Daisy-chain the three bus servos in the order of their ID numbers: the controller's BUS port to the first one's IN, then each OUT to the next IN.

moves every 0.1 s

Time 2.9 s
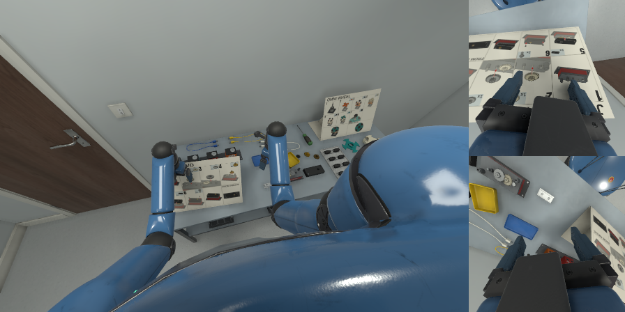C556 R542684367500600500444500417094e546649291 L435684340500600501400500508094e443644263 E478556

L500500500500500500460
L498496500503503501460
L495490500508508502460
L493485499512513503500
R500499499 L491480498514517504460
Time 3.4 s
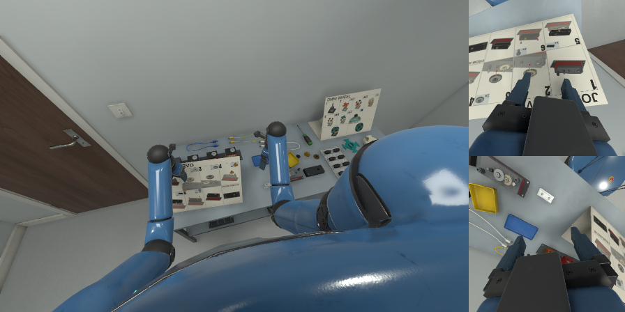C556 R542684367500600500444500417094e546649290 L433679340497599515403494523057e443646258 E478556

L487474499514522506460
L482468499512526509473
L481467499508526510500
L483472500504522509500
L489482500501514506500
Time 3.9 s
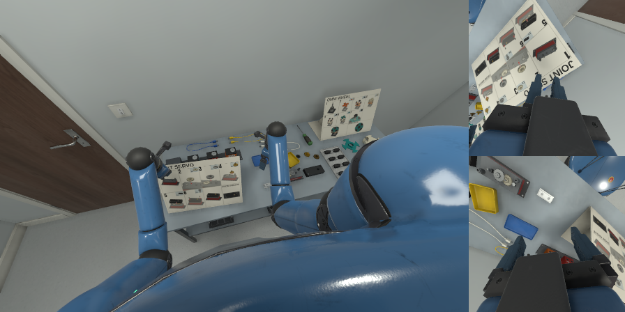C556 R542684367500600500444500417094e546649291 L424663340493594533424474560023e442648253 E478556

L496492500
L500498500500501501500
hold
hold
B500498501
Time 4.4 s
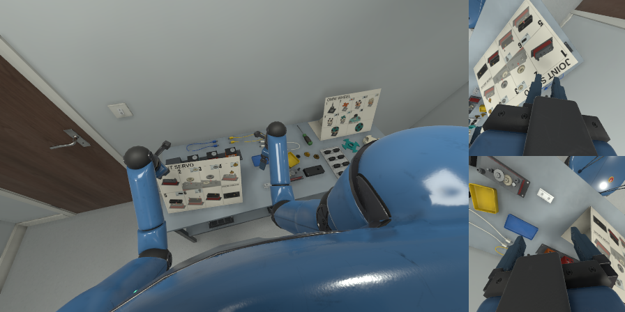C556 R542684367500600500444500417094e546649291 L423662340493594533426473562023e441648254 E478556

B500494503
B499488506
B499481508
L503499501500500500500 B499475511
B499470514
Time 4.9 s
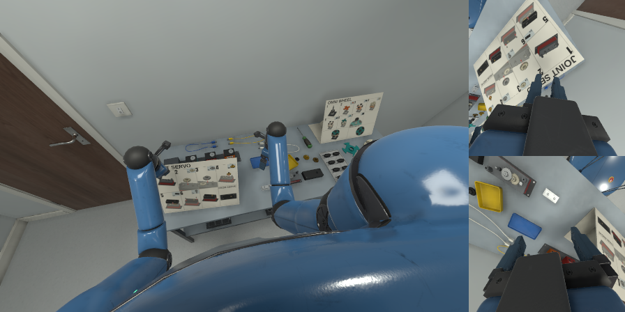C556 R542684367500600500444500417094e545649290 L423662340493594533426473561023e440648254 E478556

B499465516
L501500500 B499460518
B499456520
B499453522
B499449523
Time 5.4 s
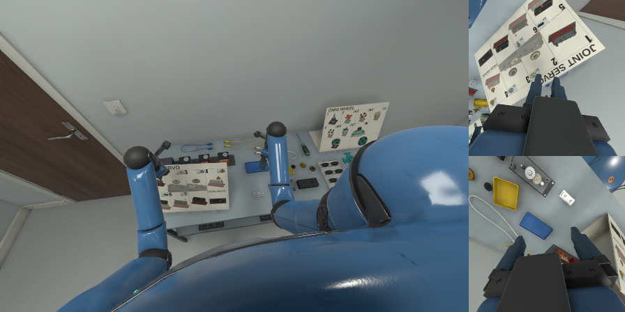C556 R542684367500600500444500417094e544649289 L423662340493594533426473561023e439648253 E478556

B499447524
B499445525
B499444525
B499444525
B499445525
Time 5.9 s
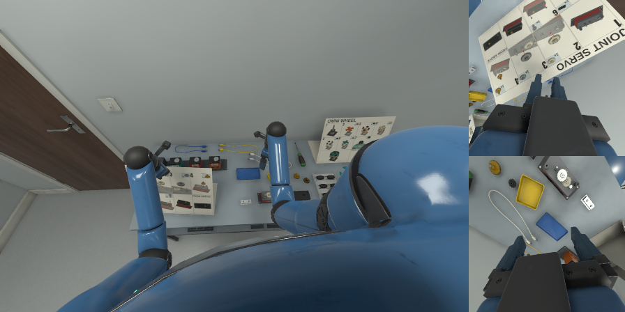C556 R542684367500600500444500417094e543649289 L423662340493594533426473561023e438648253 E478556

B499445525
B499447525
B498450523
B498453521
B499456520
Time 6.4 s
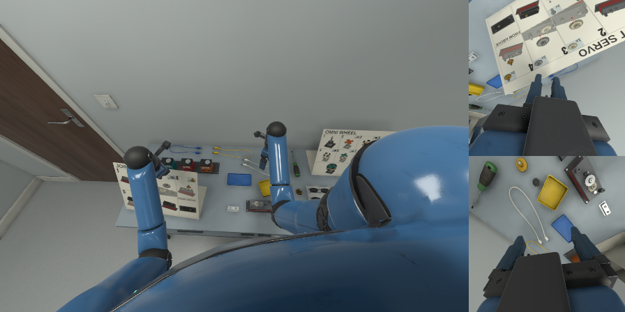C556 R542684367500600500444500417094e543649289 L423662340493594533426473561023e439648253 E478556

B499460518
B499465516
B499470514
B499476511
B499482508
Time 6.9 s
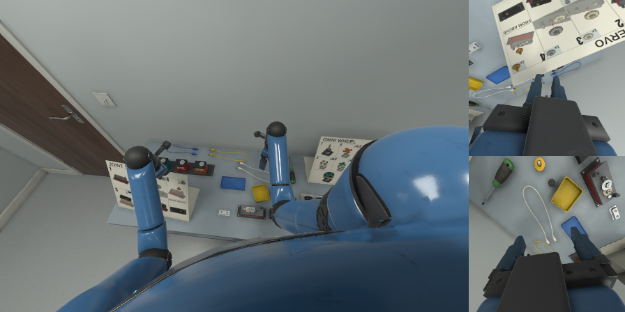C556 R542684367500600500444500417094e544649290 L423662340493594533426473561023e440648253 E478556

B500488506
B500494503
hold
hold
hold
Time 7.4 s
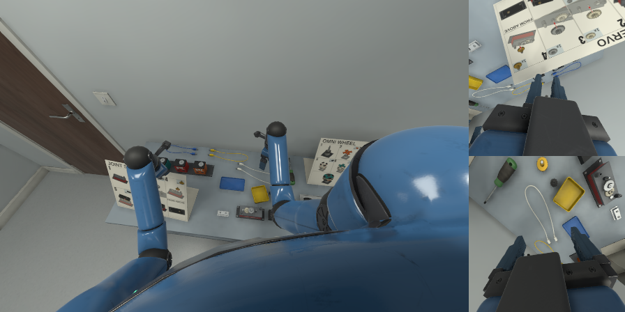C556 R542684367500600500444500417094e546649291 L423662340493594533426473561023e442648253 E478556

hold
hold
L500499501500501501513
L494499505499508504500
L488500509498516507500
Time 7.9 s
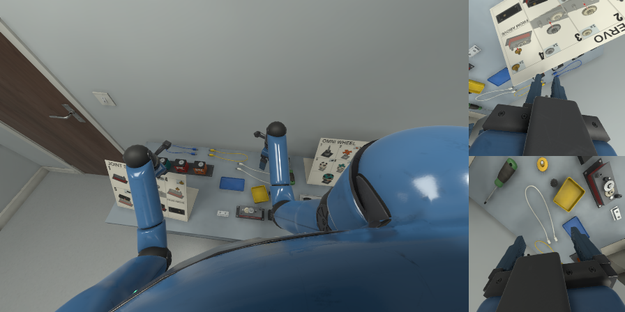C556 R542684367500600500444500417094e545649291 L421662341492594532433471568023e440647254 E478556

L482500513496524511500
L478499516494529514500
L478499517491530516500
L479499516487529517500
L481499513483526519500
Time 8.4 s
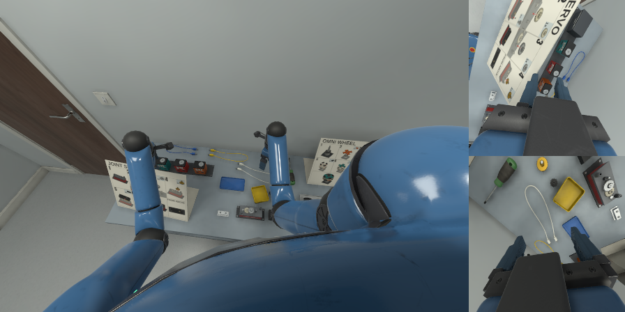C556 R542684367500600500444500417094e546649291 L410662350480596521486476596036e438642266 E478556

L483500512480522520500
L485500510476518520500
L487500507473514520500
L489501506473511518500
L490502504475509517500
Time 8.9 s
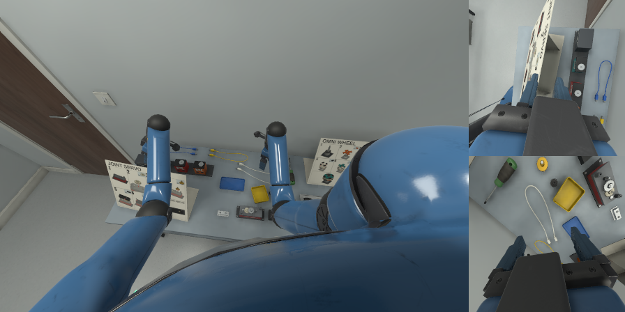C556 R542684367500600500444500417094e546649290 L402663354449585486516525595036e440631283 E478556

L491503501479506514500
L492505499483504511500
L493507497489502507500
L495508496494501504500
L497506497
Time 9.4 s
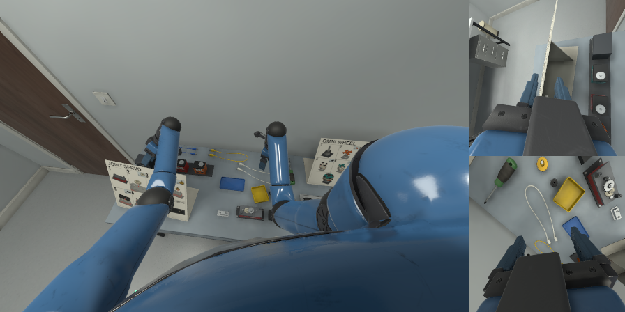C556 R542684367500600500444500417094e546649290 L398666353436571470516550585036e442624291 E478556

hold
hold
hold
L495510496
L490519491
L489522489
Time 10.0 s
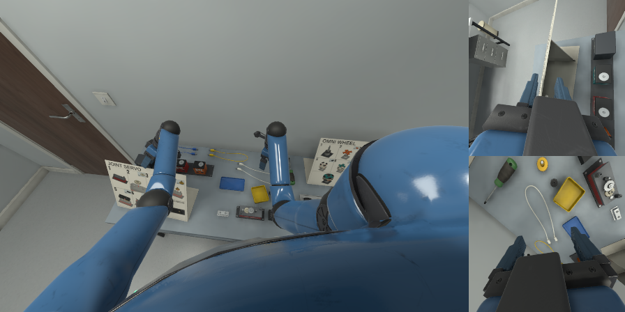C556 R542684367500600500444500417094e545649290 L396671351436571470516550585036e441626289 E478556

L490520490
L493515492
L496508495
L498503499
hold
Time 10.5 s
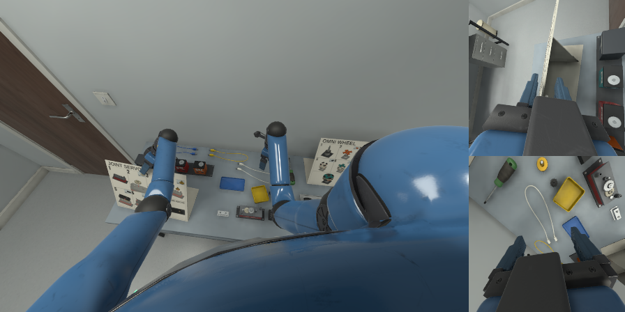C556 R542684367500600500444500417094e546649291 L392678348436571470516550585036e440629286 E478556

hold
hold
L500499499
L500499499500500500464
hold
hold
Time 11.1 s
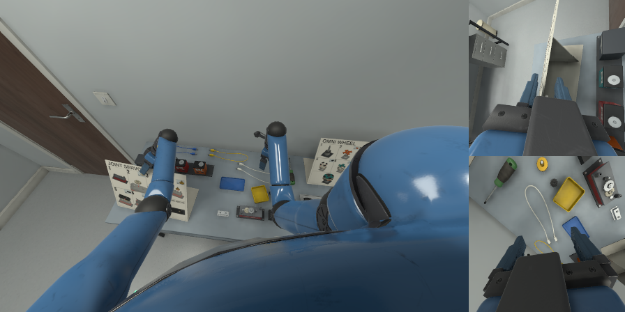C556 R542684367500600500444500417094e546649291 L392678348436571470516550585036e440629286 E478556

hold
hold
hold
hold
hold
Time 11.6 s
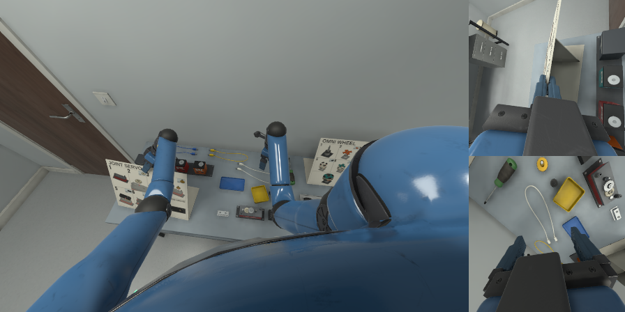C556 R542684367500600500444500417094e546649291 L392677348436571470516550585007e440629286 E478556

L494491493500505500500
L487482484500509500500
L480483474500512500500
L477488468499515501500
L475493466499517501500
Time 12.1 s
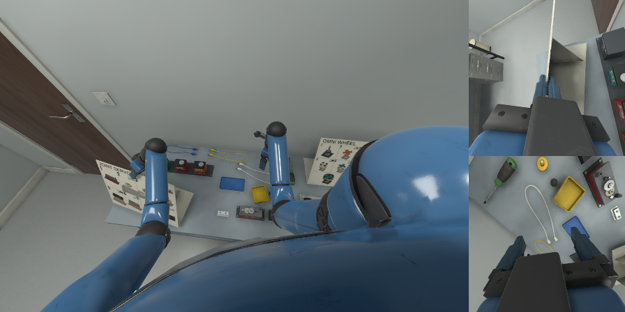C556 R542684367500600500444500417094e546649290 L383671336432572486535549580007e439641269 E478556

L474496467499518501500
L472498470500519501500
L470499473500520501500
L468499477499522501500
L467500480499523501500
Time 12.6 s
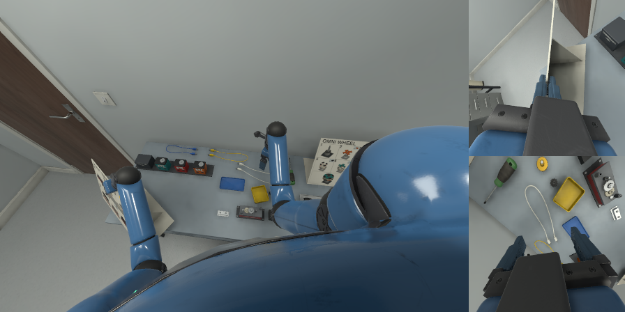C556 R542684367500600500444500417094e546649290 L367671321431571514564549559007e439650244 E478556

L468502488500522501500
L470505496500521501500
L476512499499517501500
L483519499499512500500
L491514500500506500500
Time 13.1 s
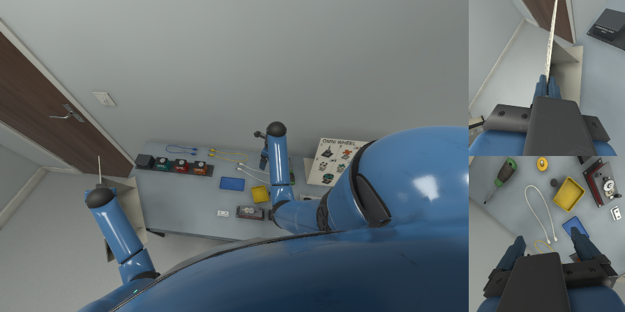C556 R542684367500600500444500417094e546649291 L353677318439571535578550537007e438651236 E478556

L498505500500502500500
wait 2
R500500500500500500460 L501502500500500499516
R500500500500500500460
R500499500500500500460
hold
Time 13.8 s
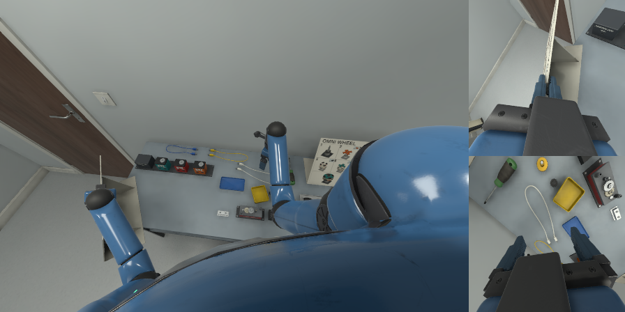C556 R542684367500600500444500417086e546649291 L353678318439571536579550536017e438651236 E478556

hold
R500500500500500500460
R500500500500500500460 L500499500
R500500500500500500473
hold
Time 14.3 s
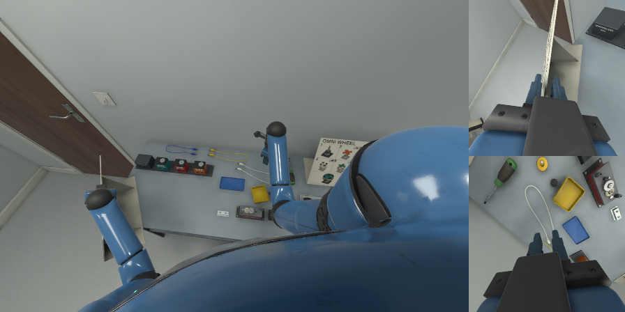C556 R542684367500600500444500417023e546649291 L353678318439571536579550536023e438651236 E478556

hold
R500499500501499500500 L501498500
R499497501503492500500 L505492499
R497495503506483500500 L511485498
R495493504509475499500 L513481498
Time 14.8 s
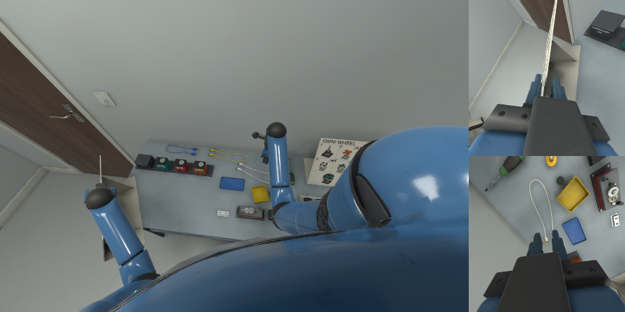C556 R541683368500600507460506408023e546650289 L356673318439571536579550536023e439652235 E478556

R494492505511470498500 L515479498499500499500
R493491506512467496500 L521479500497502496500
R493491506511466495500 L529479504495505492500
R493490506509465494500 L540486512493510485500
R493490506507465492500 L550494520491514482500
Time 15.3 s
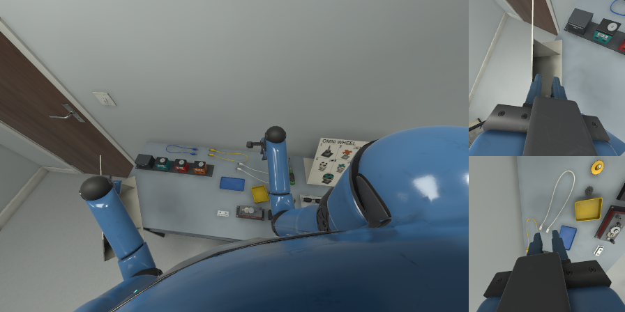C556 R537677371497597526525525407023e545651283 L373664321456583535589538523023e438651239 E478556

R493490507506466491500 L553499524494516488500
R493491507505465491500 L553501525499516495500
R493490506504465490500 L551502524504515503500
R493489506503466490500 L548502523507514510500
R493490505503466489500 L539501518508511511500
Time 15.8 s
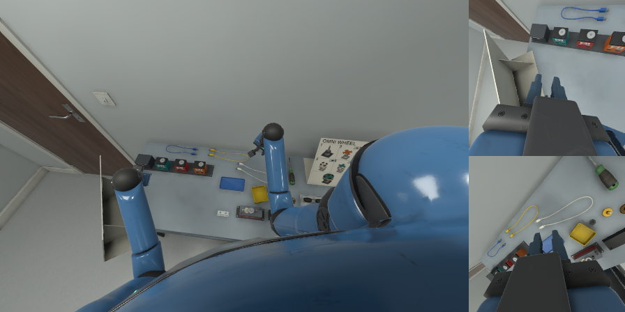C556 R533672375496595532581522446023e544651284 L400664334464580548591541498023e442651239 E478556

R493491505502465489500 L528500513507507509500
R492490506502466489500 L514501507504504505500
R492491506502468490500 L503501503
R494493505501473491500
R496494504501480493500
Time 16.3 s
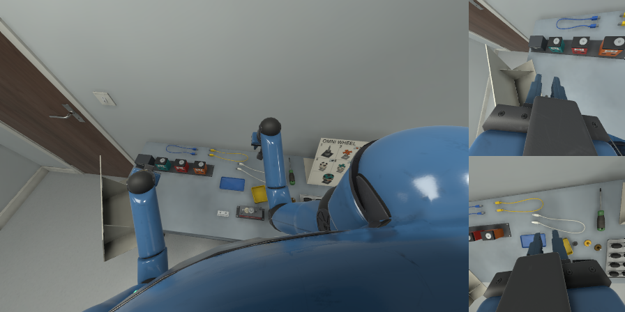C556 R529667378495594532600505501023e544650288 L406664337462575553588547496023e445652235 E478556

R498497502500490497500
R500499500500497499500
hold
hold
L500500500
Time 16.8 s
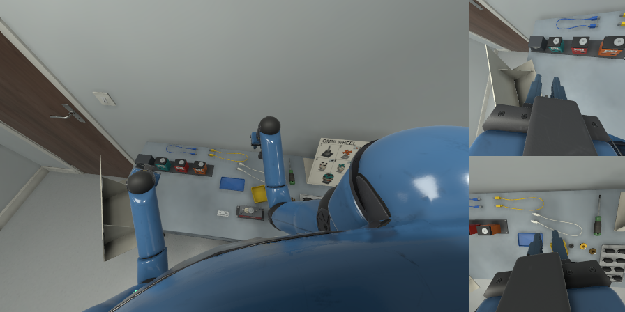C556 R529667378495594532600503507023e543649290 L405664337462575553588547496023e445652235 E478556

B504503500
B510508500
B516513500
B522517500
B527521500
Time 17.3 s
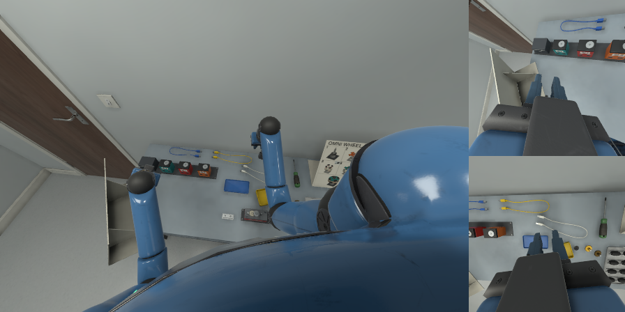C556 R529667378495594533600503507023e544649289 L405664338462575554588547496023e446652234 E478556

B531524500
B532526500
B533526500
B531525500
B528522500
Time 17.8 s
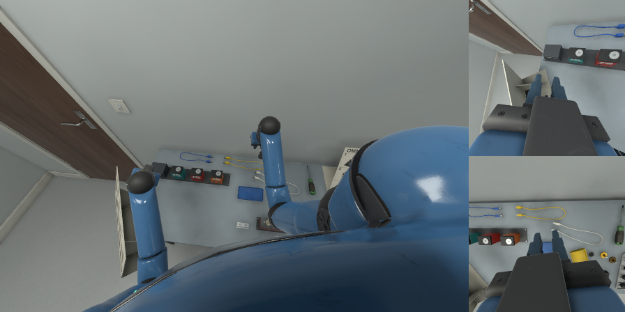C556 R529667378495595532600503507023e545649288 L406665337462576553588547496023e447652233 E478556

B525519500
B520515500
B513511500
B507506500
hold
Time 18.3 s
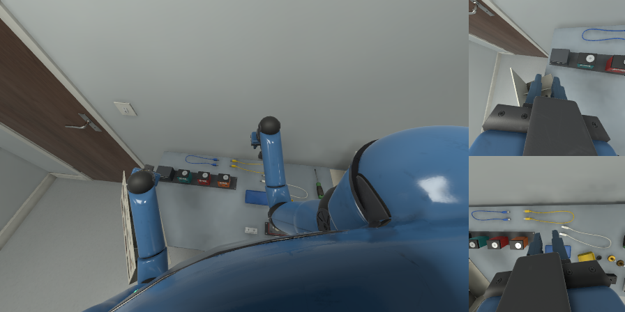C556 R529667378495595532600502507023e544649289 L406665337462576553588547496023e446652234 E478556

hold
hold
hold
hold
hold
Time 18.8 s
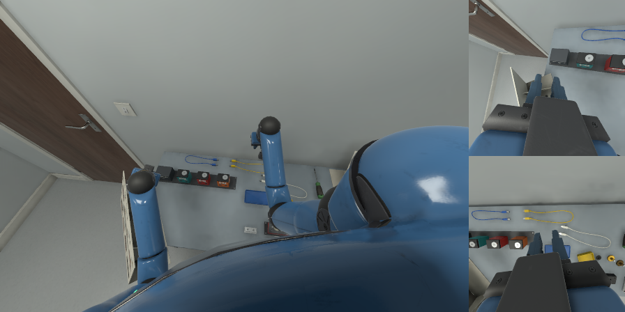C556 R529667378495594532600503507023e543649290 L405664337462575553588547496023e445652235 E478556

R499501500 L499502500
R501505499e500506500 L501505499e500506500
R501512499e500513500 L501511499e500513500
R501517499e500518500 L501516500e500518501
R500521500e500520499 L500521500e500520499
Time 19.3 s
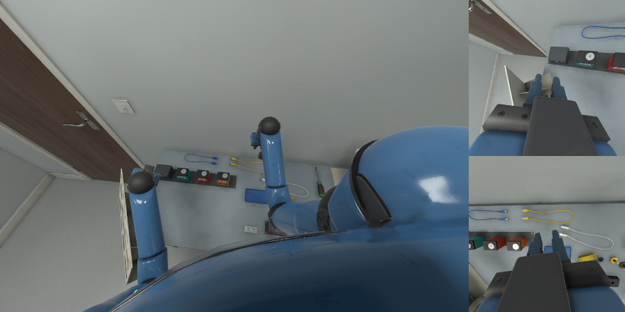C556 R529667378495594532600503507023e543648290 L405665337462575553588547496023e445651235 E478556

R499526501e500521498 L499526500e501521498
R499524501e500521499 L499524500e500521499
R500521500e500521499 L500521500e500520500
R501520499e500520499 L501520500e500520500
R501519499e500520500 L501518500e500520500
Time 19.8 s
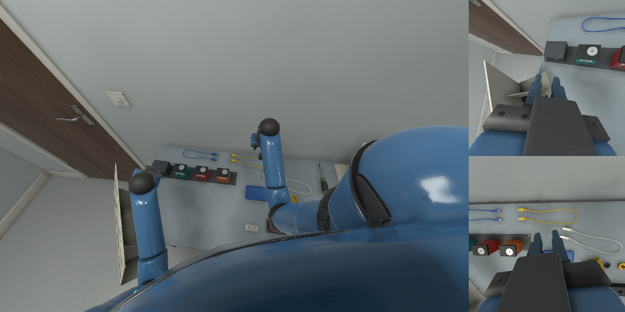C556 R529669378495595532600503507023e543649289 L406666337462576553588547496023e445651234 E478556

R500518500e500520501 L500518500e500520500
R500519500e500520500 L500520500e500520500
R500520500e500520500 L500521500e500520500
R500520500e500520500 L500520500e500520500
R500519500e500520501 L500519500e500520500
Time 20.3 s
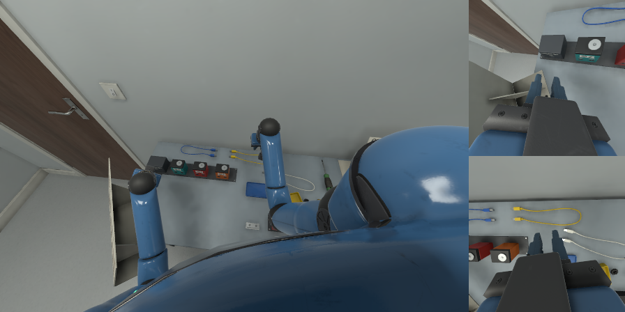C556 R529669378495595532600503507023e543648289 L406666337462576553588547496023e445651234 E478556

R500518500e500520501 L500518499e500520501
R500520500e500520500 L500519499e500520500
R500519500e500520500 L500519500e500520500
R500519500e500520500 L500520500e500520500
R500518500e500520501 L500518500e500520501
